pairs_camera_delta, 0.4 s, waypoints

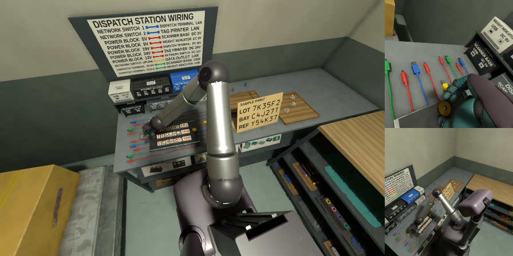R -269 52 832, -3 62 79, -80 -48 35, 34, tips 15 22 124, 24 71 126, 6 72 126, -10 40 66, -21 39 60. Base. Camera 772, 0 -56 -83

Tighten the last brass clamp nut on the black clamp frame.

position x=-3 y=+3 z=+5 rotation rx=+4.1 ry=-29.2 rz=-42.6 grip=-1 thumb thumb_x=+0 thumb_y=+0 thumb_z=+0 index index_x=+0 index_y=+0 index_z=+0 ring ring_x=+0 ring_y=+0 ring_z=+0 little little_x=+0 little_y=+0 little_z=+0 | base forward=+0 left=+0 turn_left=+0.0
